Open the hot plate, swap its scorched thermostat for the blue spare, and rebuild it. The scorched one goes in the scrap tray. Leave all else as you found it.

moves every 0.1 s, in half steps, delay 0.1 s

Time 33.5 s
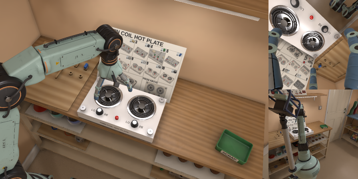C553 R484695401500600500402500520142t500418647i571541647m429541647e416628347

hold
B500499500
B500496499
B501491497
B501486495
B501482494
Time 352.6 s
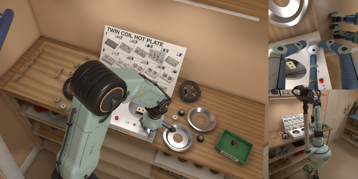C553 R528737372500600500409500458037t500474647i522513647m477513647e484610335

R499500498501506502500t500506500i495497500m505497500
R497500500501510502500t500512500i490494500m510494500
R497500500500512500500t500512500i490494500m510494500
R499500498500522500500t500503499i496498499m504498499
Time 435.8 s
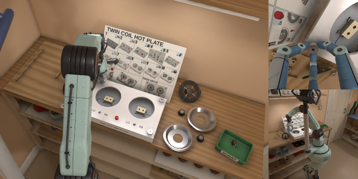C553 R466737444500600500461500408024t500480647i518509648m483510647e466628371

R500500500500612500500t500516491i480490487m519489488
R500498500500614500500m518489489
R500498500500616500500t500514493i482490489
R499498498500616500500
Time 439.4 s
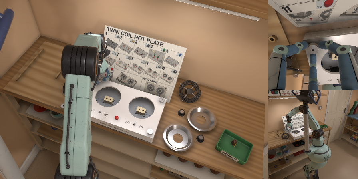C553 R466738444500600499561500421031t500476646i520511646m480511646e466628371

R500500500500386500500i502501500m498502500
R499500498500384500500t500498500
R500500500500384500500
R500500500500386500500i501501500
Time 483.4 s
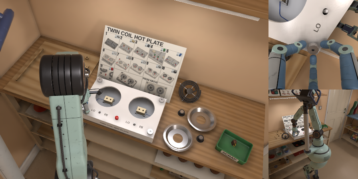C553 R450738401500600500469500405038t500474646i523514646m477513646e462610344

R500500500500478500500
hold
hold
hold
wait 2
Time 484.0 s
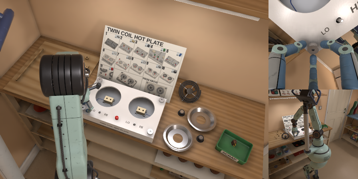C553 R450738401500600500497500400038t500474646i523514646m477513646e462610344

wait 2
R500502500500502500500t500512500i491494500m509495500
R500502500500506500500
R500500500500510500500t500511500i490494500m510494500
R502500499500522500500t500502498i499499499m501499499
R500502497500558500500t500507495i492495494m507495495
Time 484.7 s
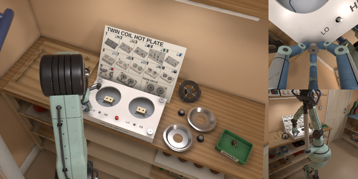C553 R450738401500600500493500400024t500481648i517510647m483511647e462610344

R499502498500596500500t500513492i485491490m515491490
R500500500500612500500t500517491i482490489m518489489
R500498500501616502500t500516492i483491490m517490490
R500498500501618502500m516490490
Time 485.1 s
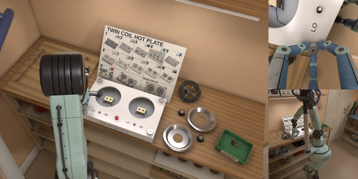C553 R450738401500600500437500423022t500481646i516509645m484510645e462610344

R500498500500616500500
R500498500498614501500
R500498500500614503500
R500498500501616502500
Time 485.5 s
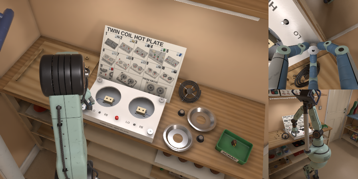C553 R450738401500600500400500500022t500482646i516509645m484510645e462610344

R500498500500618500500
R500498500500614500500
R500498500501616502500
R500498500501616502500
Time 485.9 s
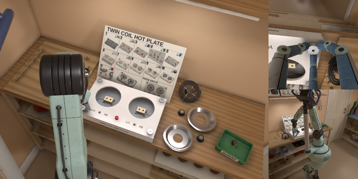C553 R450738401501600500436500577022t500482646i516509645m484510645e462610344

R500498500500616503500
R500498500500616503500
R500498500500616500500
R500498500500616500500i483490490m515489490
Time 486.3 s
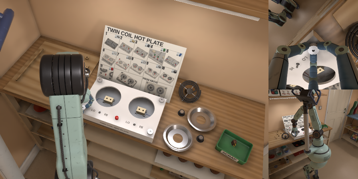C553 R450738401500600500518500598022t500482646i516509645m484510645e462610344

R500498500501614502500
R502498499501614502500
R502498499500616500500
R500498500500618500500
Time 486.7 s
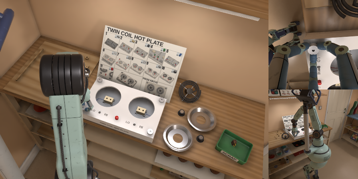C553 R450738401500600501587500550022t500482646i517509645m484510645e462610344

R500498500501616502500
R502498499501616502500
R502498499498614501500
R500498500498614501500
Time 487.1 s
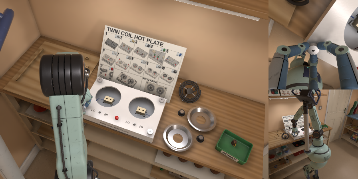C553 R450738401500600501593500464022t500481646i516509645m484509645e462610344

R500498500500608500500
R502498499500568500500
hold
hold
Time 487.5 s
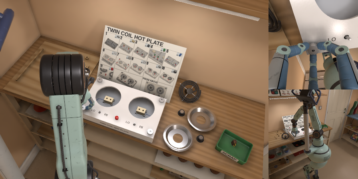C553 R450738401500600500546500411022t500481646i516509645m484509645e462610344

hold
R500498500500496500500t500508497i491495496m508494496
R500498500500490500500t500501500i500500501m501500500
R500498500500480500500t500498500i502501500m498501500
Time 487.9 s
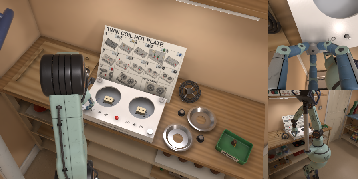C553 R450738401500600500546500411022t500481646i516509645m483509645e462610344

R499498498500466500500t500496500i504501500m497502500
R499500498500434500500t500496499i504501499m497502499
R500500500502402499500
R501500502502390499500t500498500i501501500m499501500
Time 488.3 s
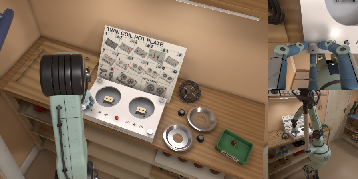C553 R450738401500600500571500429029t500477646i520511646m480511645e462610344

R500500500499386498500t500498501i501501501m499501501
R500500500499386498500i502501501m499501501
R500500500500388500500t500498500i502501501m499501501
R500500500500386500500t500499500m499501501
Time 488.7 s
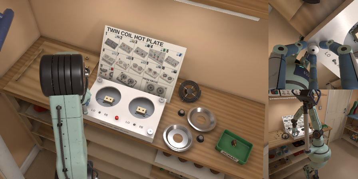C553 R450738401500600500600500506034t500475647i521512646m478512646e462610344

R500500500500384500500
R500500500500386500500
R500500500500384497500
R500500500500386497500
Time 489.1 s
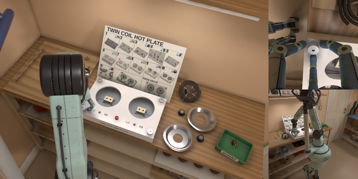C553 R450738401500600500560500580036t500474647i523513647m477513647e462610344

R500500500500386500500
R500500500500386500500
R500500500499386498500
R500500500499386498500
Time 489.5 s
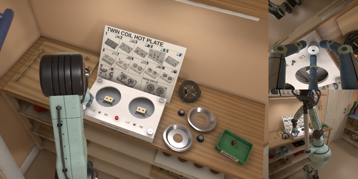C553 R450738401500600501477499597037t500474647i523513647m477513647e462610344

R500500500500386500500
R500500500500386500500
R500500500502386499500
R500500500500386497500
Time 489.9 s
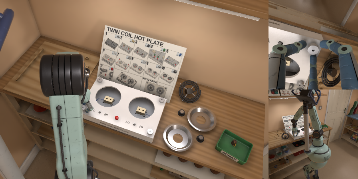C553 R450738401500600500411500546037t500474647i523513647m477513647e462610344

R500500500500386497500
R500500500500386500500
R500500500500386500500
R500500500500386497500
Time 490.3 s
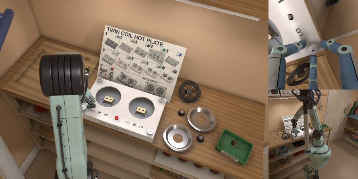C553 R450738401500600500408500462037t500474647i523513647m477513647e462610344

R500500500500386497500
R500500500500386500500
R500500500500396500500
R500500500500432500500
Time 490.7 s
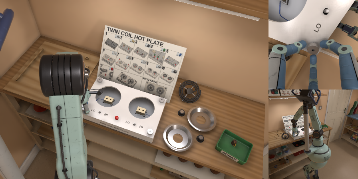C553 R450738401500600500469500405037t500474647i523513647m477513647e462610344

hold
hold
hold
R500498500500504500500t500512500i490494500m510494500
